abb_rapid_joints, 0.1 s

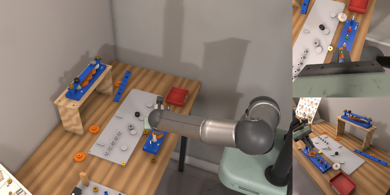R joints -91 57 -76 126 30 39 67, 431 100 73, 23 -54 -81, -92 -39 0, 13. Torso joints 494. Camera 122 903 1025, 30 -67 -67, -92 -39 -2
MoveAbsJ [-90.7,57.4,-75.6,125.6,30.3,38.9,67.5], vmax, fine, tool0;
g_MoveTo 12.7;
Set_torso [494.1];

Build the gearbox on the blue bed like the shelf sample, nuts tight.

MoveAbsJ [-90.5,57.7,-75.1,125.6,30.6,38.9,67.6], vmax, fine, tool0;
g_MoveTo 0.0;
